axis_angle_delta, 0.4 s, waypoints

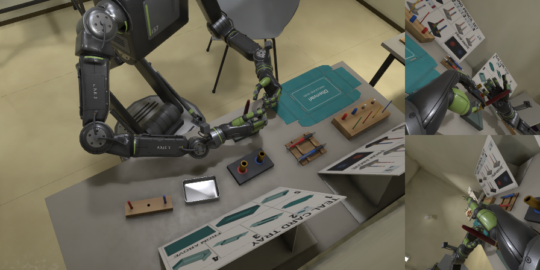R 487 -39 879, -25 96 16, 97 25 1, 0, tips 64 96 80, 23 81 105, 4 84 111, -14 78 105, -32 69 91. L 490 43 824, 0 -100 0, -100 0 0, 24, tips 15 -27 124, 24 -66 125, 6 -67 125, -9 -40 66, -21 -39 59. Base. Camera 714 -633 1640, -31 45 -84, 80 60 3

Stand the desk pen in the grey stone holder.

right position: 0.6 -5.1 -2.7; rotation: -0.82 -0.12 -0.56 11.2; thumb: 0.0 0.0 0.0; index: 0.0 0.0 0.0; middle: 0.0 0.0 0.0; ring: 0.0 0.0 0.0; little: 0.0 0.0 0.0
left position: 0.0 0.0 0.0; gripper: 2.4; thumb: 0.0 0.0 0.0; index: 0.0 -0.1 0.0; middle: 0.0 0.1 0.0; ring: 0.0 0.0 0.0; little: 0.0 0.0 0.0
base: 0.0 0.0 0.0
